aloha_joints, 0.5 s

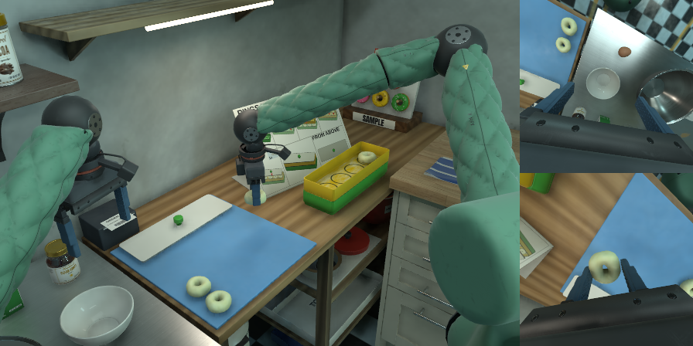R joints -24 129 17 110 116 -68 -6, 692 -476 124, 3 -7 -100, -59 80 -7, 51. L joints 98 23 -67 94 99 -115 75, 740 -8 296, 0 0 -100, 0 100 0, 110. Torso joints 517. Base. Camera 159 413 759, 44 -76 -48, -88 -48 -4
[1.707, 0.393, -1.164, 1.637, 1.734, -2.014, 1.306, 1.00, -0.425, 2.253, 0.296, 1.927, 2.019, -1.182, -0.102, 0.46, 0.517, 0.000, 0.000, 0.000]

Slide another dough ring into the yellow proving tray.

[1.706, 0.394, -1.164, 1.637, 1.734, -2.014, 1.305, 1.00, -0.212, 2.193, 0.032, 1.831, 2.025, -1.229, -0.342, 0.46, 0.517, 0.000, 0.000, 0.000]
